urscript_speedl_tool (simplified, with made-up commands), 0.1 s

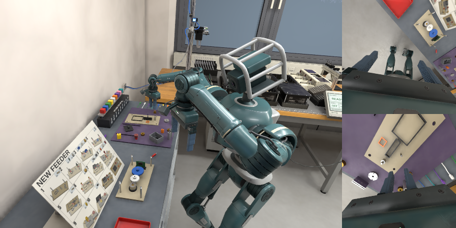R -96 727 1419, 0 100 0, -75 0 66, 28. L 61 443 633, 0 100 0, -42 0 91, 110. Base. Camera 824, 3 48 88, 100 -5 0

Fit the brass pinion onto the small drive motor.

right: speedl(in_tool([-0.154, 0.078, 0.023, 0.00, 0.06, 0.20]), a=5)
right: rq_move(190)
left: speedl(in_tool([0.000, 0.000, 0.000, 0.00, 0.00, 0.00]), a=5)
left: rq_move(0)
set_base([0.000, 0.000, 0.00])
